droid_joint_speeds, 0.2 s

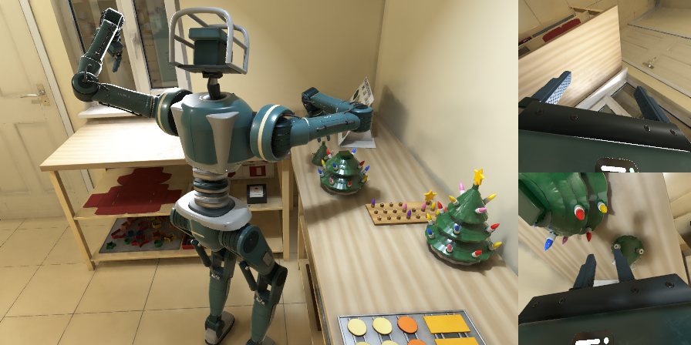R joints 88 37 -90 100 -108 97 -132, 503 -194 173, 19 -25 -95, -22 93 -29, 32. L joints 62 141 -24 102 88 -108 -32, 83 632 538, 5 64 -77, -2 77 64, 110. Torso joints 427. Base. Camera -808 -734 835, 71 49 -51, 54 -84 -5

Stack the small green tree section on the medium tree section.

[-0.13, -0.24, 0.17, -0.71, 0.11, -0.32, 0.07, 0.71, 0.00, 0.00, 0.00, 0.00, 0.00, 0.00, 0.00, 0.00, 0.000, 0.000, 0.000, 0.00]
